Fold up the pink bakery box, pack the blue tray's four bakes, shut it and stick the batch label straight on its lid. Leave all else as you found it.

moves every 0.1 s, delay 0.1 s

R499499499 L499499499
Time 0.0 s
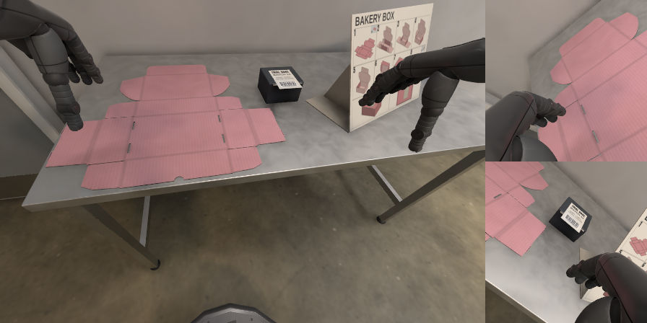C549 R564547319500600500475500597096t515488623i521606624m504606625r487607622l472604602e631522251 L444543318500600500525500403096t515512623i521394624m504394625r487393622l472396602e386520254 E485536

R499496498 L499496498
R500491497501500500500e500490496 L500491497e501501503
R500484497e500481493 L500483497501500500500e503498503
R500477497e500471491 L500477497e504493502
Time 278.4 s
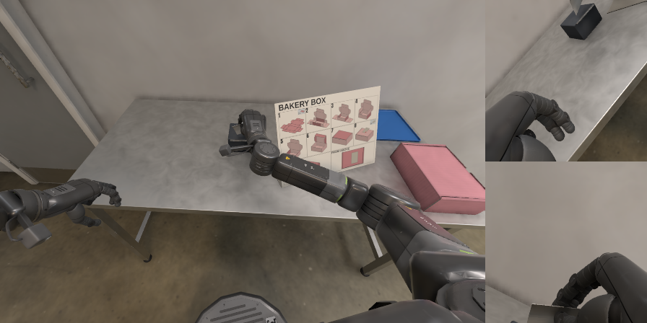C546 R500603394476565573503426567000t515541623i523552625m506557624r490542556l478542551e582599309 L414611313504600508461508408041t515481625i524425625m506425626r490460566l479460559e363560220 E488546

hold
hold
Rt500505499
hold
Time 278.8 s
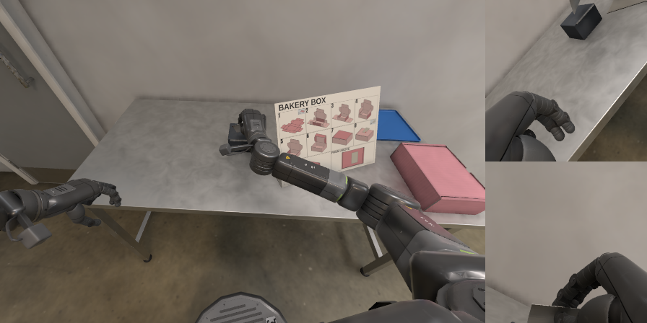C546 R500603394476565573503426567000t515541623i523552625m506557624r490543556l478542551e582599308 L414611313504600508461508408041t515481625i524425625m506425626r490460566l479460559e363560220 E488546

R502499499i500496499
Ri500495498
Rt501505498m500498500
Rm500497500
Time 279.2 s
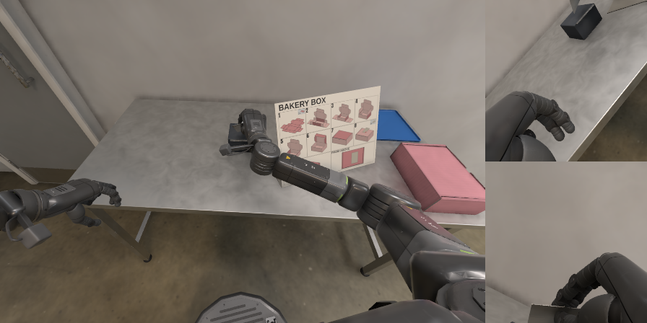C546 R500603394476565573503426567000t514542623i524551625m506558624r490543556l478542551e582599308 L414611313504600508461508408041t515481625i524425625m506425626r490460566l479460559e363560220 E488546

Rt501506498m500497499
R501499497500499500500
R501497480500494503500e517497494
R502494461500488506500e531497485
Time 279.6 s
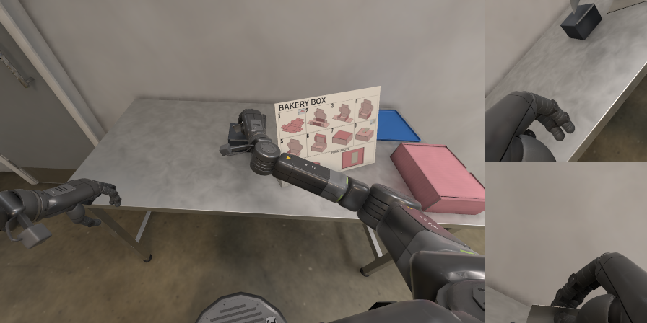C546 R500603393476564572502426567000t514541623i524551625m506557625r490543556l478542551e584599308 L414611313504600508461508408041t515481625i524425625m506425626r490460566l479460559e363560220 E488546

R503492449501484508500e538497478
R503491447501484508500t501507497i498495498e537497476
R502492447501484508500t501509497i498494498m500497499e535496475
R502492448501483508500t502510496m500496498e533495474
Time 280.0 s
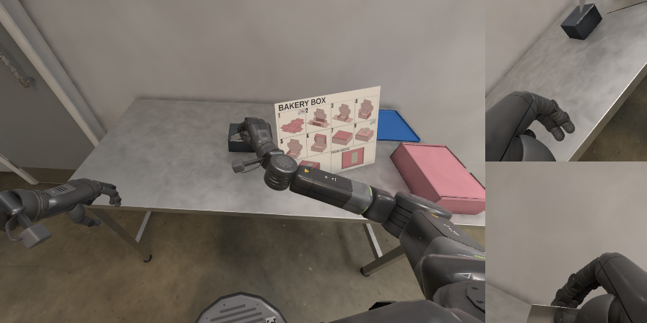C546 R500601376458561567497425566000t514542623i524551625m506557624r490543556l478542551e595598301 L414611313504600508461509408041t515481625i524425625m506425626r490460566l479460559e363560220 E488546

R502492449501483509500e531494473
R501493451500484508500i498493497
R501495467500489505500
R500498486
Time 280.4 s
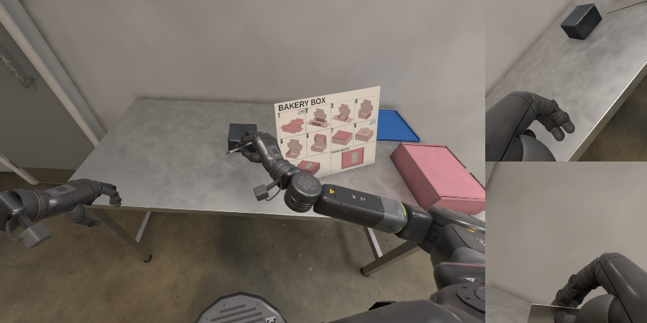C546 R499598356438555556491424564000t515542623i524551625m506556624r490543556l478542551e607596291 L414611313504600508461509408041t515481625i524425625m506425626r490460566l479460559e363560220 E488546

R500500499500499501500
hold
hold
B499499500
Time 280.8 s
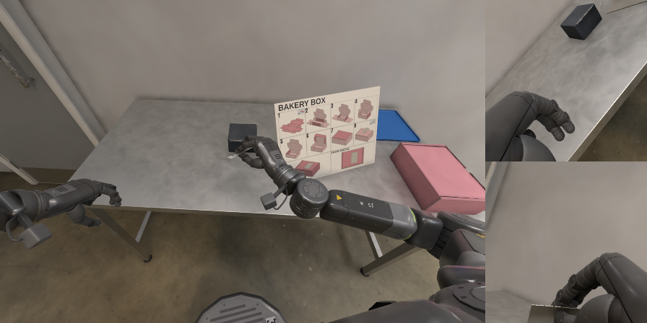C546 R499597352435554554490424564000t514542623i523550625m506556624r490543556l478542551e609596289 L414611313504600508461508408041t515481625i524425625m506425626r490460566l479460559e363560220 E488546

B497497501
R501499500 B495494503
B491490505
B488486507
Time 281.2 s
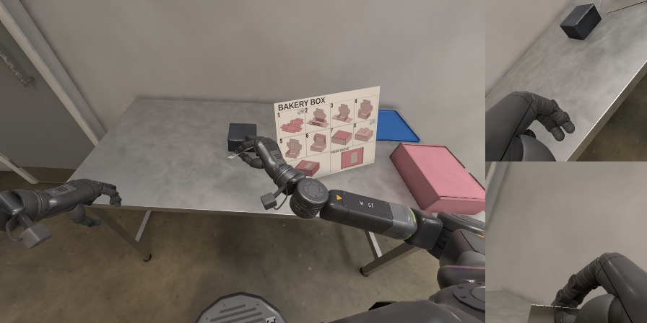C546 R499598352435554554489424564000t514542623i523550625m506556624r490543556l478542551e609596289 L414611313504600508461508408041t515481625i524425625m506425626r490460566l479460559e363560220 E488546

B485482509
B482479511
B479476512
B476473513
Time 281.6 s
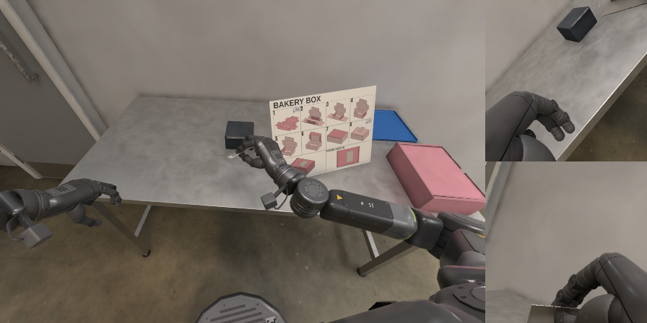C546 R499597352435554554490424564000t514542623i523550625m506556624r490543556l478542551e609595289 L414611313504600508461508408041t515481625i524425625m506425626r490460566l479460559e363560220 E488546

B474469515
B471466517
B469463518
B466460519
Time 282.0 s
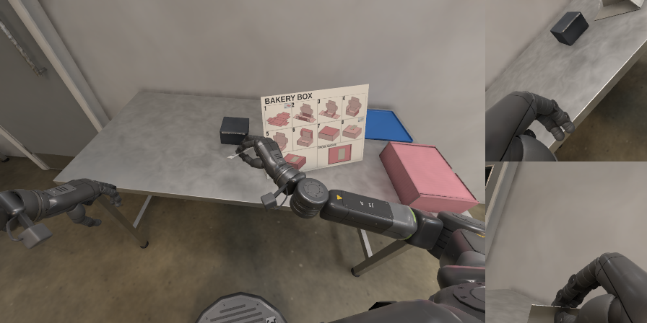C546 R499597352435554554490424564000t514542623i523550625m506556624r490543556l478542551e611595289 L414611313504600508461508408041t515481625i524425625m506425626r490460566l479460559e366560218 E488546

B464457521
B462455523
B460453524
B458451524
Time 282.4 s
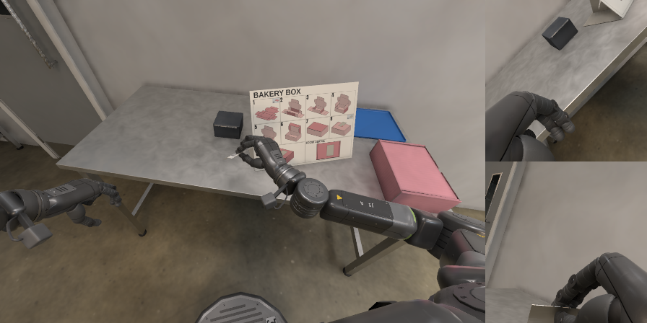C546 R499597352435554554490424564000t514542623i523550625m506556624r490543556l478542551e609595289 L414611313504600508461508408041t515481625i524425625m506425626r490460566l479460559e363560220 E488546

B456448525
B455446526
B454445527
B452443528
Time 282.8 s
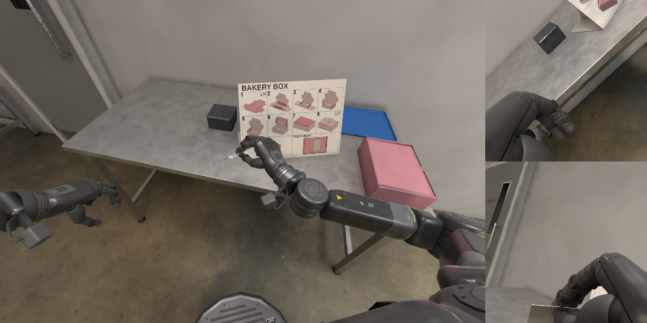C546 R499597352435554554490423564000t514542623i523550625m506556624r490543556l478542551e612595289 L414611313504600508461509408041t515481625i524425625m506425626r490460566l479460559e367560217 E488546

B452442528
B451440529
B450440529
B449440530
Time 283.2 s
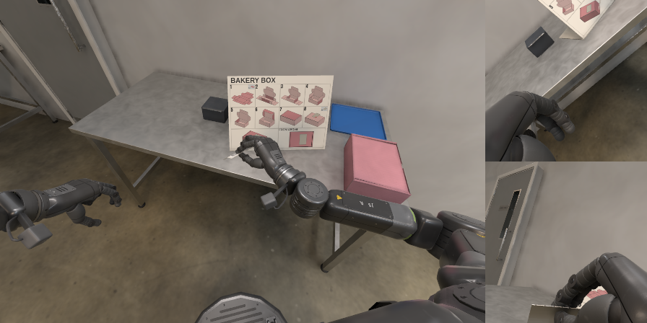C546 R499597352435553554490423564000t514542623i523550625m506556624r490543556l478542551e612596289 L414611313504600508461509408041t515481625i524425625m506425626r490460566l479460559e367560217 E488546

B449439530
B449438530
Rt503510497m499497499 B449438530
B449439530
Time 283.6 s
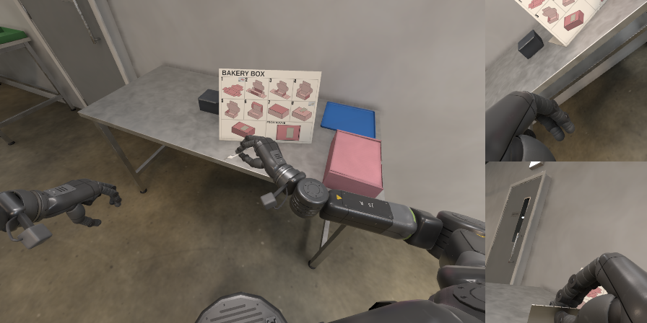C546 R499597352435553554490423563000t514542623i523550625m506556624r490543556l478542551e612596289 L414611313504600508461509408041t515481625i524425625m506425626r490460566l479460559e367560217 E488546

B449439530
B450440529
B451441529
B452442528
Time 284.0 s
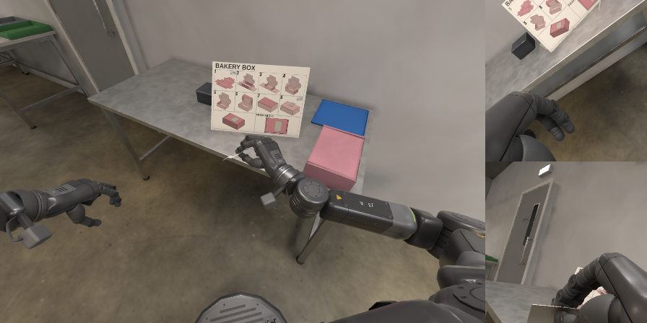C546 R499597352435553554490423563000t514542623i523551625m506557625r490543556l478542551e609596290 L414611313504600508461509408041t515481625i524425625m506425626r490460566l479460559e363560220 E488546

B452443528
B454446526
B455447526
B457449525
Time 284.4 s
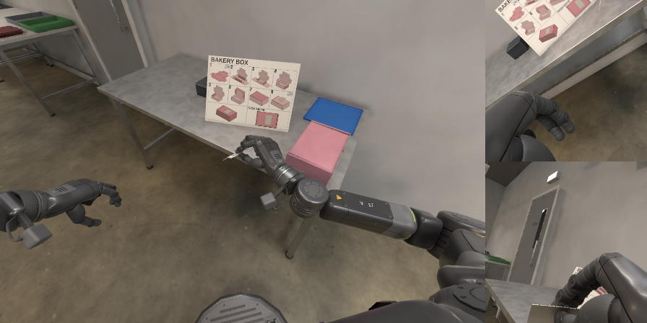C546 R499597352435553554490423563000t514542623i523551625m506557625r490543556l478542551e611596289 L414611313504600508461509408041t515481625i524425625m506425626r490460566l479460559e366560217 E488546

B459451524
B461453523
B463456522
B464458521
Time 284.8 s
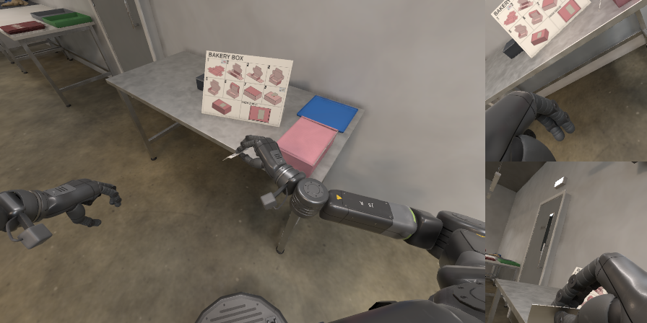C546 R499597353435553554490423563000t514542623i523551625m506557625r490543556l478542551e608596290 L414611313504600508461509408041t515481625i524425625m506425626r490460566l479460559e362560221 E488546

B467461519
B469464517
B472468516
B475471515
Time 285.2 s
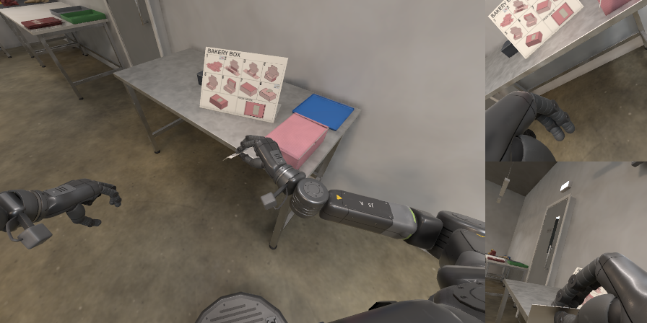C546 R499597352435553554490423563000t514542623i523551625m506557625r490543556l478542551e610596289 L413611313503600508461509408041t515481625i524425625m506425626r490460566l479460559e364560219 E488546

B477473513
B480476511
B483480510
B486484509
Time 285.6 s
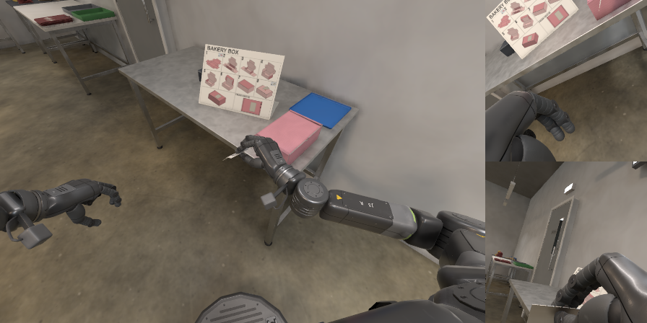C546 R499597352435553554490423563000t514542623i523551625m506557625r490543556l478542551e609596290 L414611313503600508461509408041t515481625i524425625m506425626r490460566l479460559e363560219 E488546

B489487506
B492491504
B495495503
B498497502
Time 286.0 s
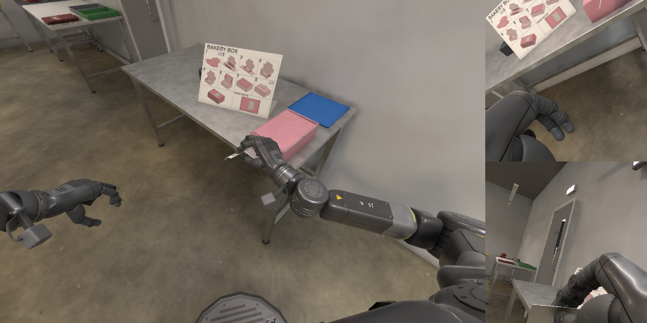C546 R499597352435553554490423563000t514542623i523551625m506557625r490543556l478542551e608596290 L413611313503600508461509408041t515481625i524425625m506425626r490460566l479460559e362560220 E488546

B500494502
Ri498492496m500497499 B501487505
B502478509
B502469513
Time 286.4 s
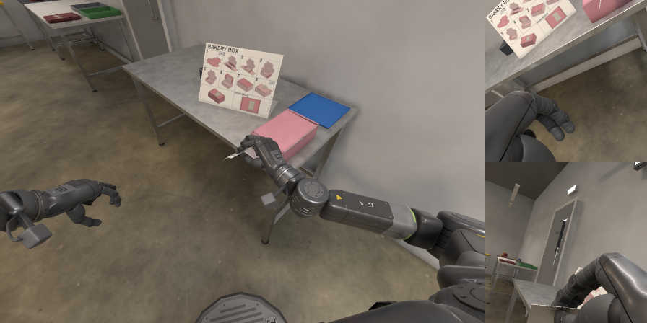C546 R500597352435554554489423563000t514542623i524551625m506557625r490543556l478542551e610596290 L414611313504600508461509408041t515481625i524425625m506425626r490460566l479460559e364560220 E488546

B503461517
B504453521
B505447523
B505440526
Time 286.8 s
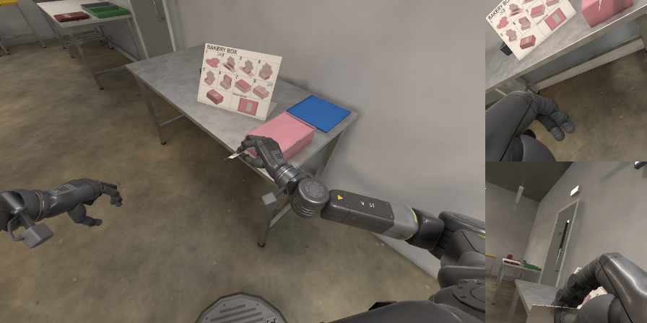C546 R500597353435553554490423563000t515542623i524550624m506557625r490543556l478542551e612595291 L414611313504600508461509408041t515481625i524425625m506425626r490460566l479460559e366560220 E488546

B505436527
B506432529
B506430530
B507429531
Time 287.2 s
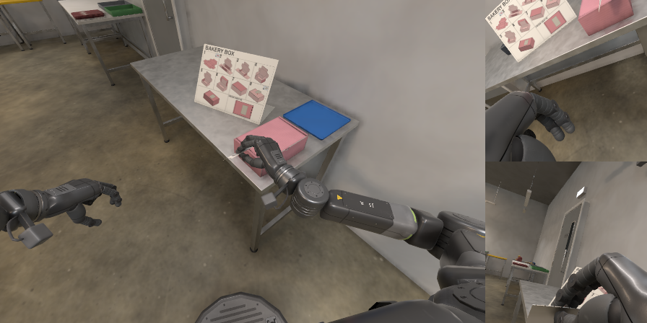C546 R499597353435553554490423563000t515542623i524550624m506557625r490543556l478542551e612595292 L414611313504600508461509408041t515481625i524425625m506425626r490460566l479460559e367560220 E488546

B507428531
B507428531
B506431530
B506434528
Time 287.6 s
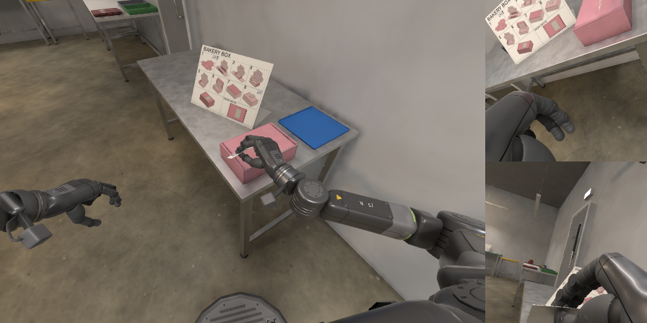C546 R499597352435553554490423564000t515542623i524550624m506557625r490543556l478542551e609596289 L414611313504600508461508408041t515481625i524425625m506425626r490460566l479460559e363560220 E488546

B505438527
B505444524
B504450522
B504457518
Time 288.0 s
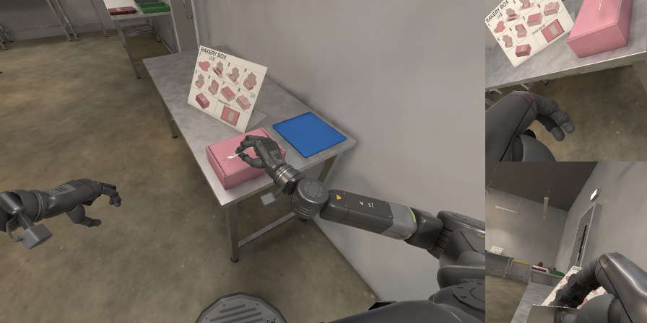C546 R499597352435553554490423564000t515542623i524550624m506557625r490543556l478542551e610595291 L413611313503600508461508408041t515481625i524425625m506425626r490460566l479460559e364560220 E488546

B503466515
B502474511
B501482508
hold
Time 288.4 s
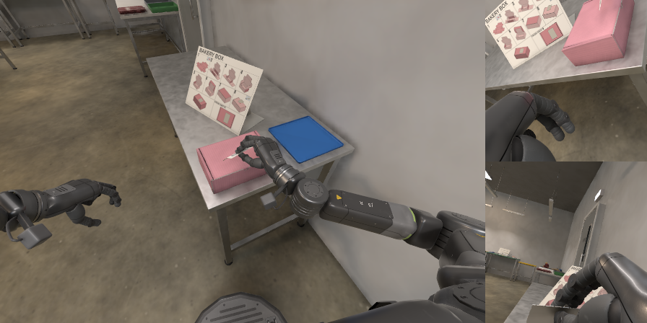C546 R499598352435553554490424564000t515542623i524550624m506557625r490543556l478542551e608596290 L413611313503600508461508408041t515481625i524425625m506425626r490460566l479460559e363560219 E488546

hold
hold
hold
hold
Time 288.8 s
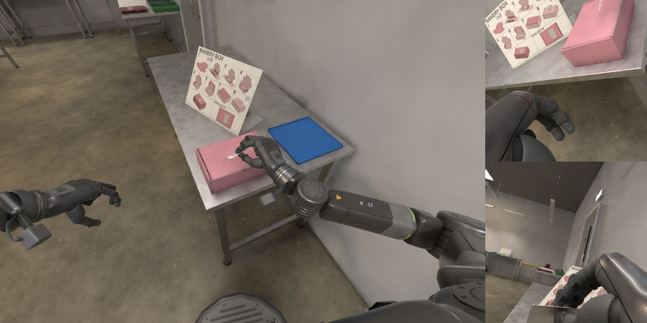C546 R499597352435553554490423564000t515542623i524550624m506557625r490543556l478542551e609596289 L414611313504600508461508408041t515481625i524425625m506425626r490460566l479460559e363560220 E488546

hold
hold
hold
hold
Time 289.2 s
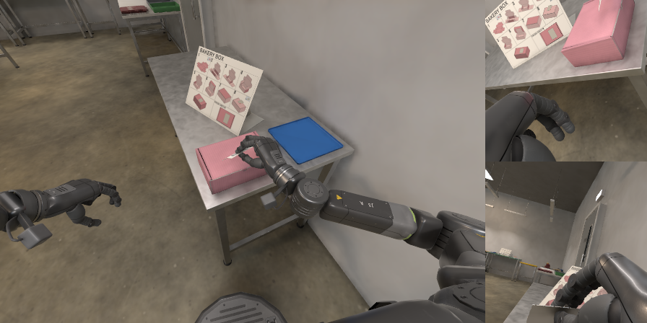C546 R499597352435553554490423564000t515542623i524550624m506557625r490543556l478542551e609596289 L414611313504600508461508408041t515481625i524425625m506425626r490460566l479460559e363560220 E488546

hold
Lt500503500i500497501m500499500
Lt500511501i499488502m500492501r500502509l500501502
Lt500521500i498481501m499481501r499493535l501503520
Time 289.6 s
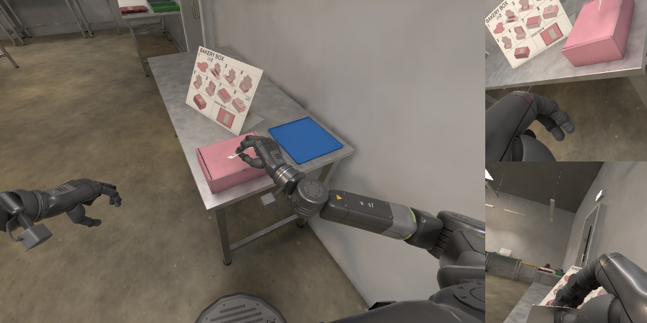C546 R499597352435554554490423564000t515542623i524550624m506557625r490543556l478542551e609596289 L414611313504600508461509408044t515482625i524423626m506424626r490460566l479460559e363560220 E488546

Lt500526498i497476498m498475500r496462553l498484543
Lt500521498m498477499r498437544l493448544
Li499489497r499448522l490436523
Lr500467502l495456502
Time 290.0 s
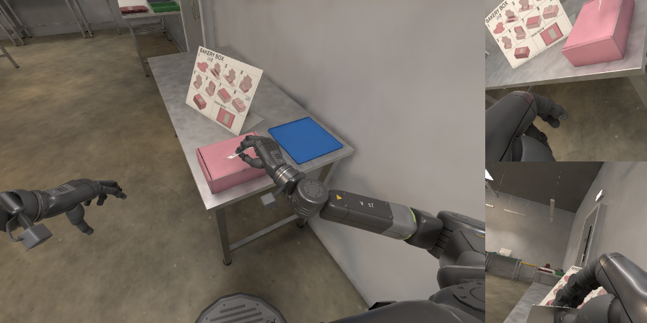C546 R499597352435553554490423564000t515542623i524550624m506557625r490543556l478542551e609596289 L414611313504600508461508408096t515510624i521397625m504397626r487415623l475430609e363560220 E488546

Lr500486498l500482495
Li500499500l501492496
hold
L501499501t500496501i500503501m500501499r500501500l500499499
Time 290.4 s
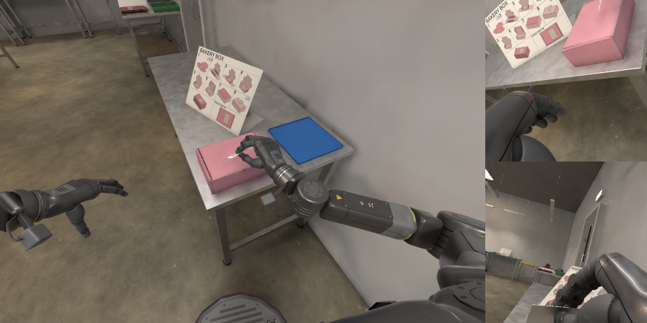C546 R499597352435553554490423564000t515542623i524550624m506557625r490543556l478542551e609596289 L414611313504600508461509408096t515512623i521394624m504394626r488393622l472398603e363560220 E488546

R501500509 L513498517498502501500t500491502i500510502m500506500r500507500l500503502
R501502521 L529497539496504502500i500509501m500510500r500510500l500504502
R501503531 L542497558494506503500i500506500m500505500r500504500l500505503
R501504534 L545496564493507504500m500505500r500504500l500501501
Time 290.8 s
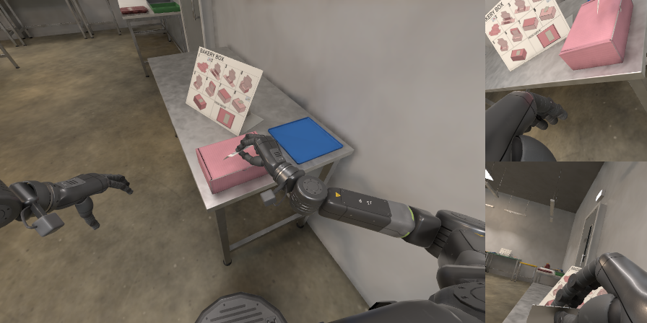C546 R499598358435553554490423563000t515542623i524550624m506557625r490543556l478542551e607596292 L420610322503600504458505410087t515504625i521403626m504401626r488401622l472400605e366573239 E488546

R501504533500501500500 L546496563493508505500t500496501i500502501m501500500l500502501
R501503531e491500511 L546495560494507505500t500502499i500500501m500501500r500500499l501500500e543508583
R501502529e490499511 L546496558494507504500t500499500i500502500r500501500l500501500
R501502529e490499511 L546496558495506504500t501491501i500506500m500503500
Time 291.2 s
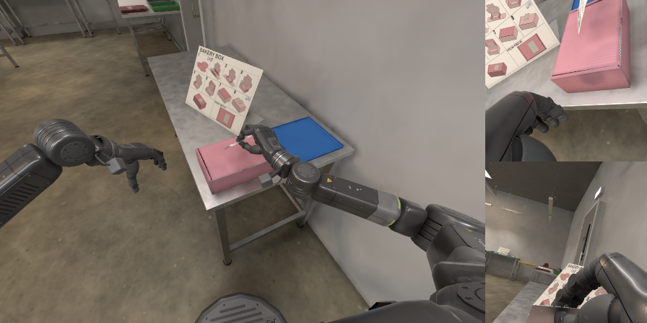C546 R499600370435554554490423564000t515542623i524550624m506557625r490543556l478542551e603596295 L438609345497600494449493414084t515502625i521404626m504403625r488402621l472403606e383579271 E488546

R501502530e489501510 L549501556496506503500t501480502i500511501m500506500
R501502530500501500500e488502511 L552506552498504503500t500502499i500497500m500501500l500501501
R501501521e491502508 L555511546499502501500m500498500l501502501
R500500509e495501504 L557514541m500497500l501501501
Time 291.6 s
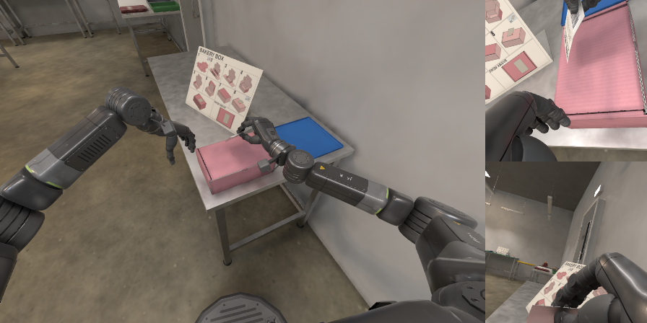C546 R499601380435554554490424564000t515542623i524550624m506557625r490543556l478542551e600596298 L454610364492599488444486419066t515490626i521412627m504407625r488404622l472403606e400576289 E488546

Re499500501 L542512528t500505499l500499500
L521506513502500500500
Rt504510496i498492497m500496498
hold
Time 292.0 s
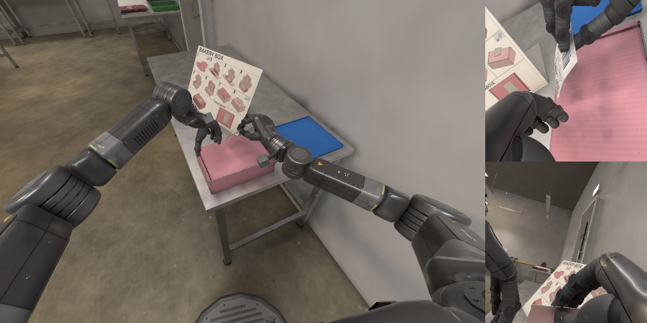C546 R499601383436554555491424564000t515542623i524550624m506557625r490543556l478542551e598596298 L471614376492599488443485419083t515502624i521404626m504404625r488404622l472404607e417574299 E488546

hold
hold
hold
L501499499
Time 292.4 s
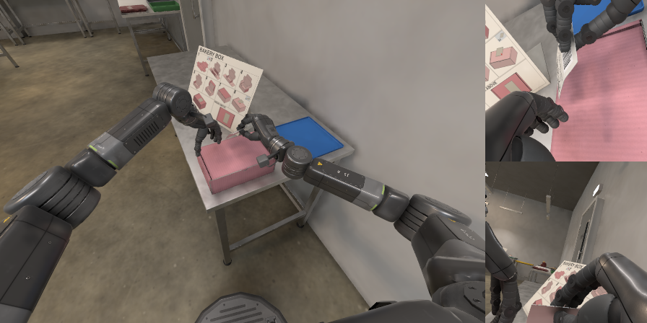C546 R499601383436554555491424564000t515542623i525550625m506557625r490543556l478542551e599596299 L471614376492599489443486419083t515502624i521404626m504404625r488404622l472404607e418575299 E488546

R499498499
hold
hold
hold
R498504499499503503500
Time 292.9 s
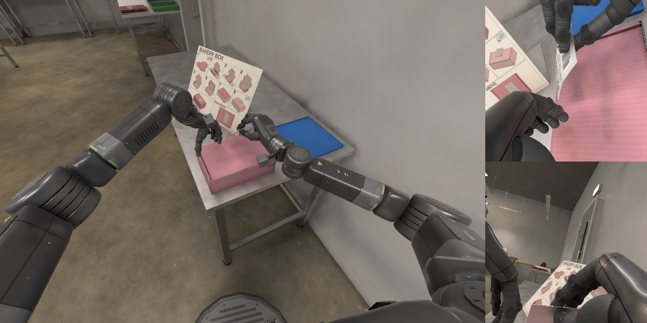C546 R499601383436554555491424564000t515542623i525550625m506557625r490543556l478542551e599596299 L471614376492599489443486419083t515502624i521404626m504404625r488404622l472404607e418575299 E488546

R497510500498507505500
R495514501497509506500
R496512501497509506500
R497507500498506504500
